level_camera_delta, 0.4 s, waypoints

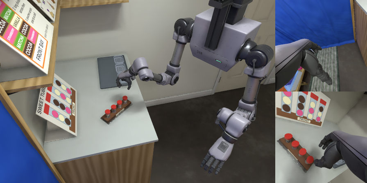R -89 866 940, -3 100 -4, -91 -1 41, 46, tips 15 16 124, 23 77 125, 5 77 125, -11 40 66, -27 38 60. L 354 886 449, 0 100 0, 72 0 69, 96, tips 15 12 123, 26 -105 124, 5 -106 125, -16 -106 122, -40 -102 103. Base. Camera 1040, 0 70 72, 100 0 0

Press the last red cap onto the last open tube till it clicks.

done
